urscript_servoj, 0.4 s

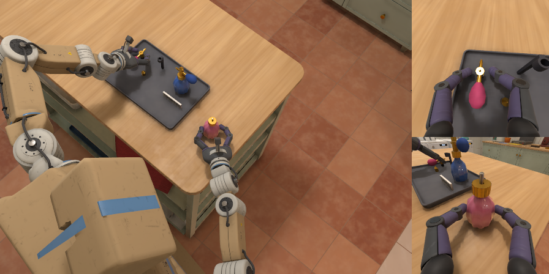R joints 38 -8 -58 59 -11 -13 118, 495 182 39, 52 79 -34, 83 -55 -1, 47, tips 0 -32 146, 0 32 146. L joints 89 75 -126 95 -7 -30 -158, 498 565 36, 73 23 -64, 31 -95 0, 31, tips 0 24 146, 0 -23 146. Torso joints 517. Base. Camera 44 -206 1298, 30 27 -91, 75 -66 5
servoj([0.6708, -0.1372, -1.0203, 1.0361, -0.1957, -0.2279, 2.0668]) # right
rq_move(160) # right
set_thumb([0.000, -0.032, 0.146]) # right
set_index([0.000, 0.032, 0.146]) # right
servoj([1.5534, 1.3124, -2.1947, 1.6513, -0.1201, -0.5154, -2.7528]) # left
rq_move(192) # left
set_thumb([0.000, 0.024, 0.146]) # left
set_index([0.000, -0.023, 0.146]) # left
set_torso([0.517])
set_base([0.000, 0.000, 0.0000])

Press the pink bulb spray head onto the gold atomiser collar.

servoj([0.6711, -0.1378, -1.0203, 1.0345, -0.1956, -0.2269, 2.0666]) # right
rq_move(190) # right
set_thumb([0.000, -0.015, 0.141]) # right
set_index([0.000, 0.007, 0.139]) # right
servoj([1.5498, 1.3118, -2.1957, 1.6516, -0.1141, -0.5189, -2.7510]) # left
rq_move(209) # left
set_thumb([0.000, 0.019, 0.146]) # left
set_index([0.000, -0.020, 0.147]) # left
set_base([0.000, 0.000, 0.0001])
